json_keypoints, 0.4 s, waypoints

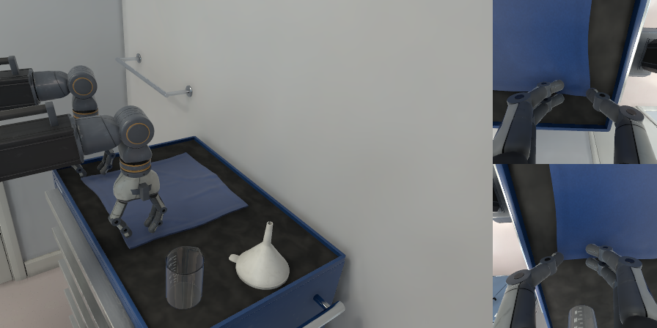R 580 -249 37, 0 0 -100, 100 0 0, 33, tips 0 -25 145, 12 24 147, -12 24 147. L 572 35 34, 0 0 -100, -100 1 0, 33, tips 0 26 145, 12 -24 146, -12 -24 146. Camera 325 -891 603, 56 66 -50, 80 -60 10
{"right": {"points": [579.8, -248.9, 156.6, 553.8, -249.3, 36.5, 606.5, -249.4, 36.6], "thumb": [0.0, -25.5, 145.3], "index": [11.5, 24.4, 146.8], "middle": [-11.5, 24.4, 146.8]}, "left": {"points": [571.5, 34.8, 153.9, 545.5, 35.3, 33.9, 598.0, 34.8, 34.0], "thumb": [0.0, 25.6, 145.1], "index": [11.5, -24.1, 146.2], "middle": [-11.5, -24.1, 146.2]}}

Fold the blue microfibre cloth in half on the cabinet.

{"right": {"points": [579.3, -246.7, 135.9, 554.0, -246.6, 15.6, 607.0, -247.2, 16.1], "thumb": [0.0, -25.9, 146.0], "index": [11.5, 24.6, 146.9], "middle": [-11.5, 24.6, 146.9]}, "left": {"points": [572.4, 33.0, 133.6, 546.4, 33.4, 13.5, 599.4, 32.9, 13.7], "thumb": [0.0, 25.9, 145.2], "index": [11.5, -24.2, 146.1], "middle": [-11.5, -24.2, 146.1]}}
